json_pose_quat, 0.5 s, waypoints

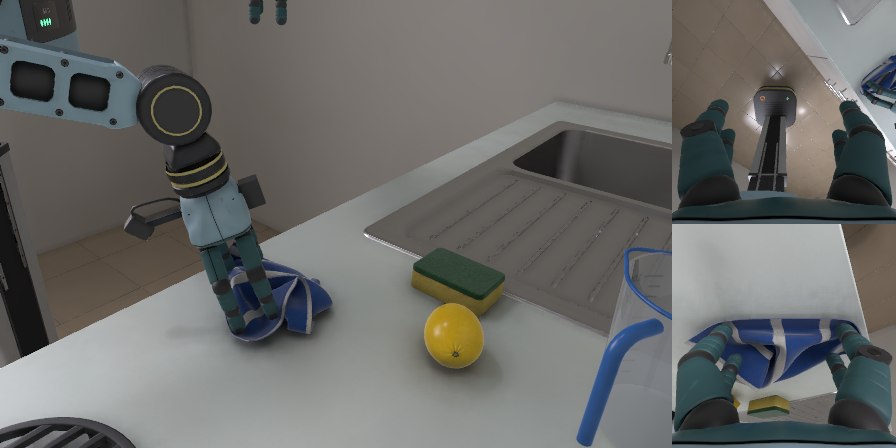R 445 -423 19, 28 5 -96, -18 98 0, 107, tips 19 -62 131, 19 62 131, -19 58 131, -19 -58 131. L 467 -85 284, 0 0 -100, 0 -100 0, 112, tips 19 66 131, 19 -66 131, -19 -66 131, -19 66 131. Camera 490 -929 359, 10 88 -46, 100 -9 4
{"right": {"position": [0.445, -0.423, 0.019], "rotation": [0.146, -0.088, 0.985, 0.014], "gripper": 0.107, "thumb": [0.019, -0.062, 0.131], "index": [0.019, 0.062, 0.131], "middle": [-0.019, 0.058, 0.131], "ring": [-0.019, -0.058, 0.131]}, "left": {"position": [0.467, -0.085, 0.284], "rotation": [0.000, -1.000, -0.001, 0.001], "gripper": 0.112, "thumb": [0.019, 0.066, 0.131], "index": [0.019, -0.066, 0.131], "middle": [-0.019, -0.066, 0.131], "ring": [-0.019, 0.066, 0.131]}}

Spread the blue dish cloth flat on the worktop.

{"right": {"position": [0.454, -0.413, 0.015], "rotation": [0.142, -0.290, 0.945, 0.044], "gripper": 0.071, "thumb": [0.019, -0.046, 0.134], "index": [0.019, 0.042, 0.134], "middle": [-0.019, 0.038, 0.133], "ring": [-0.019, -0.038, 0.133]}, "left": {"position": [0.467, -0.086, 0.284]}}
